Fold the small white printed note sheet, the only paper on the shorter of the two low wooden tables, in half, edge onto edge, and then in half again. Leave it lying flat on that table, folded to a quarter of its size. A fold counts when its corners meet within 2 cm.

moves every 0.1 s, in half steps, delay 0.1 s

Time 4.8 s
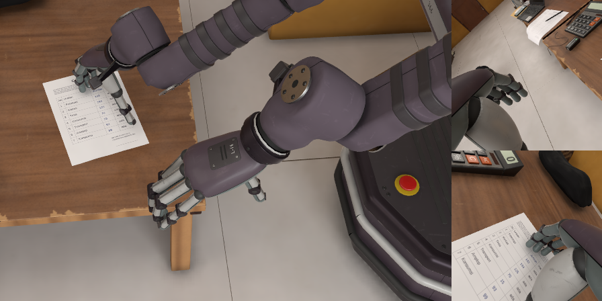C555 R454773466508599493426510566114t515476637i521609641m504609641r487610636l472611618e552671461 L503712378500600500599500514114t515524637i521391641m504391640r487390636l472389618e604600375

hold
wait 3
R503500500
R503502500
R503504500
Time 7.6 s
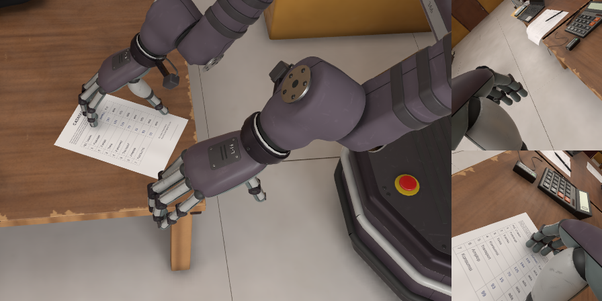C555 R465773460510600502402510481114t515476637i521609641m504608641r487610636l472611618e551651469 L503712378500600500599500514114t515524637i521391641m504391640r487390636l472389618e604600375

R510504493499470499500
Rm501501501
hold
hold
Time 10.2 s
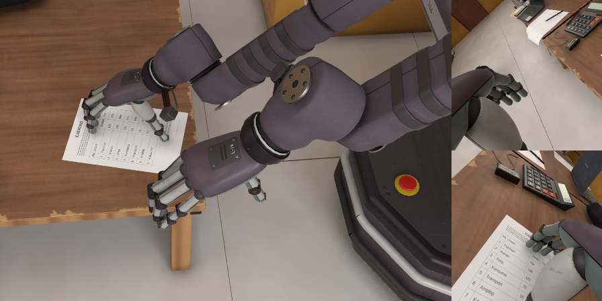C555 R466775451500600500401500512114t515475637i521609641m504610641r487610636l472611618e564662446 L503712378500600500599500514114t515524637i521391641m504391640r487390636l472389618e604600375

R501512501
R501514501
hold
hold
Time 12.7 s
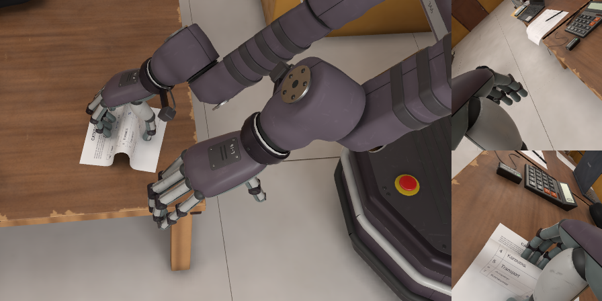C555 R465775451501600500401501511058t515507640i521579640m504581640r488577636l473579621e563662448 L503712378500600500599500514114t515524637i521391641m504391640r487390636l472389618e603600375

Rm500498500l500498500
Rr500498500
Rl500498500
Ri500498500
Rr500499500
Rm500499500
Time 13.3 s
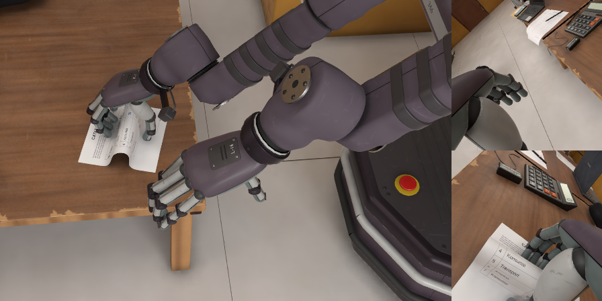C555 R465775451500600500401500511056t515507640i521578640m504579640r488574636l473576621e563662448 L503712378500600500599500514114t515524637i521391641m504391640r487390636l472389618e603600375

Rr500499500l500499500
Rt500499500r500499500
R504506501t500503500i500497500m500498500
R504502501t500508500i500495500m500497500
R504498501500500503500t501513499i500492499m500495500
R503496503t501513499i500493499r500499500l500499500
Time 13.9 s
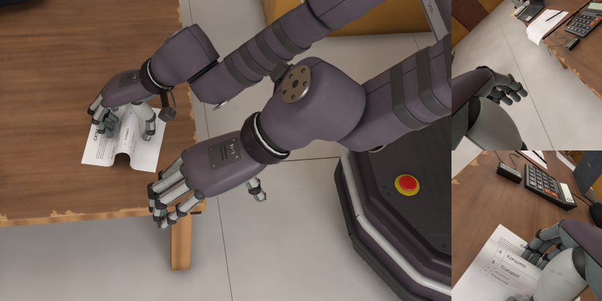C555 R465775451501600500401501511050t515510640i521574640m504577640r488572636l473575621e563662448 L503712378500600500599500514114t515524637i521391641m504391640r487390636l472389618e603600375

R503494503t500510499i499494499m500496500r500497500l500497500
R501492501t500507499i499494500m500494500r500494500l500494500
R501490501500500500500t500506499i500494500m500494500r500494500l500494500
R500490500t500506499i500494499m500494499r500494500l500494500
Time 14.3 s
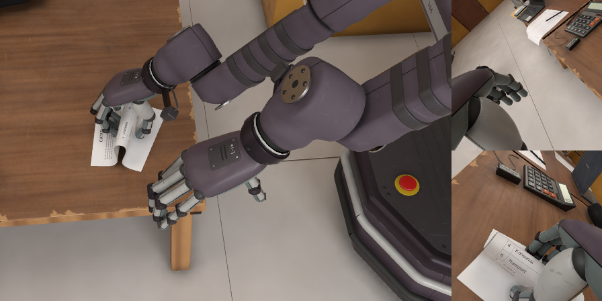C555 R465775451499600500401499511030t516523638i520566639m504570640r488568636l473571621e564662447 L503712378500600500599500514114t515524637i521391641m504391640r487390636l472389618e604600375

R501490501t500506499i500494499m500494499r500495500l500494500
R501492501r500495500l500495500
R501492501t500500501i500498501r500496500l500496500
R500492500t500497501m500498501r500496500l500496500
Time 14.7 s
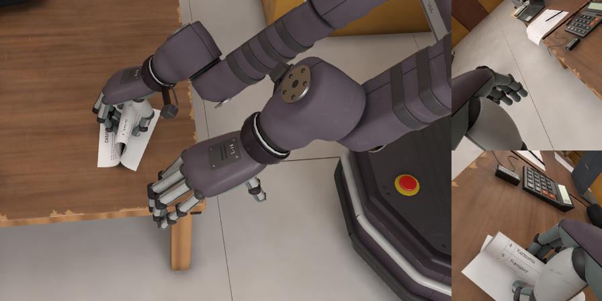C555 R465773451500600500401500511017t516530637i520559638m504563639r488561636l473564621e564661447 L503712378500600500599500514114t515524637i521391641m504391640r487390636l472389618e604600375

R500492500t499496501r500497500
R500492500m500498501r500497500l500497500
R501492501t500498501i500500501
R501492501t500498501r500498500
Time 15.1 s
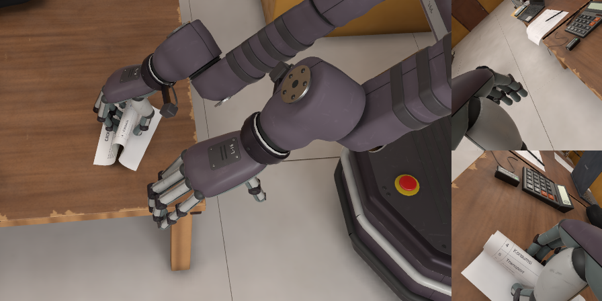C555 R465772451500600500401500511020t515526638i520559640m504562640r488557636l473560621e564660447 L503712378500600500599500514114t515524637i521391641m504391640r487390636l472389618e604600375

R501490501l500499500
Rm500499500r500498500l500498500
R503484500
R504472501500498497500
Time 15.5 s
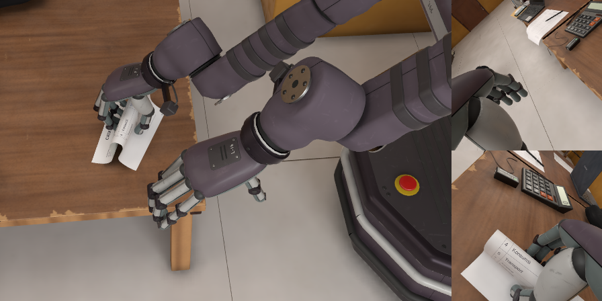C555 R465771451500600500401500511021t515524639i520560640m504561640r488555636l473558621e564659447 L503712378500600500599500514114t515524637i521391641m504391640r487390636l472389618e604600375

R511460503500490494500
R524454507500482489500
R538458510500474483500
R550470509500468480500
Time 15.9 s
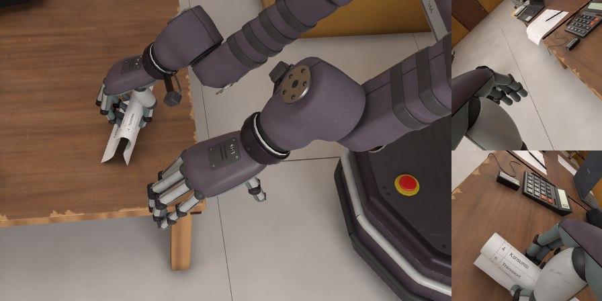C555 R468766452503600500400503506021t515524639i520560640m504560640r488555636l473557621e563653449 L503712378500600500599500514114t515524637i521391641m504391640r487390636l472389618e604600375

R555484509501466479500
R555494509501466479500
R544498507500472483500
R528498505498480487500
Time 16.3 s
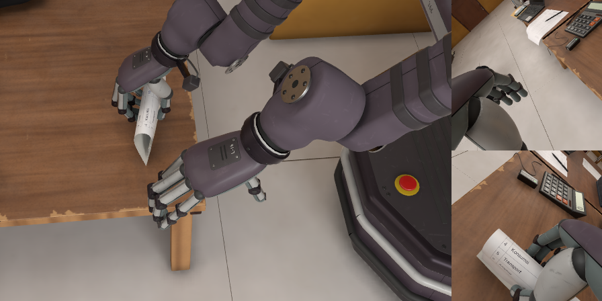C555 R476764453514599503402514489021t515524639i520560640m504560640r488555636l473557621e560640460 L503712378500600500599500514114t515524637i521391641m504391640r487390636l472389618e604600375

hold
hold
hold
hold
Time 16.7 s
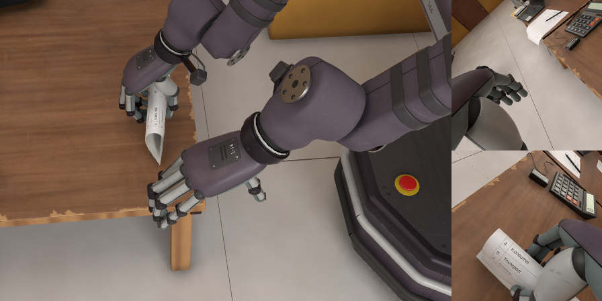C555 R479764454517598503403518482021t515524639i520560640m504560640r488555636l473557621e557637466 L503712378500600500599500514114t515524637i521391641m504391640r487390636l472389618e604600375

hold
R501508499500500497500t500503499i500498499m500499500
R500516500501500493500t500507499i500495499m500498500
R491522497501500496500t501510498i500494498m500497499
R480520497500500500500r500499500l500499500
